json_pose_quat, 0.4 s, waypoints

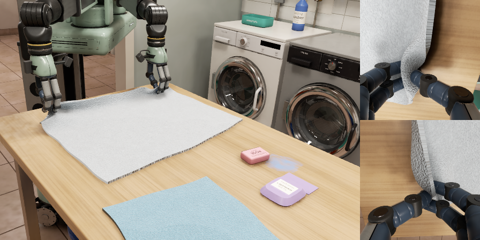R 88 -710 51, 2 -2 -100, 74 -68 3, 0, tips 0 6 141, 12 20 146, -12 8 144. L 350 -414 22, 1 -1 -100, -74 67 -2, 3, tips 0 -4 141, 12 -26 146, -12 -23 146. Camera 508 -1603 452, -5 91 -42, 100 8 5
{"right": {"position": [0.088, -0.710, 0.051], "rotation": [0.014, 0.916, 0.402, 0.004], "gripper": 0.000, "thumb": [0.000, 0.006, 0.141], "index": [0.012, 0.020, 0.146], "middle": [-0.012, 0.008, 0.144]}, "left": {"position": [0.350, -0.414, 0.022], "rotation": [0.002, -0.406, 0.914, -0.009], "gripper": 0.003, "thumb": [0.000, -0.004, 0.141], "index": [0.012, -0.026, 0.146], "middle": [-0.012, -0.023, 0.146]}}

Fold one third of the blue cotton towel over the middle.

{"right": {"position": [0.084, -0.731, 0.061], "rotation": [0.002, 0.880, 0.475, 0.000], "thumb": [0.000, 0.017, 0.134], "index": [0.012, 0.003, 0.140], "middle": [-0.012, 0.001, 0.141]}, "left": {"position": [0.307, -0.406, 0.056], "rotation": [-0.071, -0.478, 0.874, 0.055], "gripper": 0.000, "thumb": [0.000, -0.018, 0.134], "index": [0.012, -0.012, 0.142], "middle": [-0.012, -0.011, 0.142]}}
